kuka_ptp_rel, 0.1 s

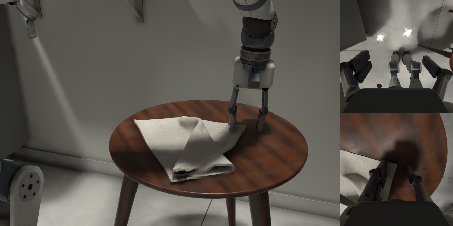R joints 111 75 48 68 -65 -45 -27, 328 -560 494, -1 5 -100, 16 -99 -5, 48. L joints 131 24 65 123 88 67 -83, 329 66 653, 0 0 -100, 0 -100 0, 120. Torso joints 321. Camera -475 -666 874, 86 31 -41, 33 -94 -2

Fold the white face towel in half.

R: PTP_REL {A1 -0.08, A2 -0.01, A3 -0.01, A4 -0.02, A5 0.07, A6 0.08, A7 -0.06}
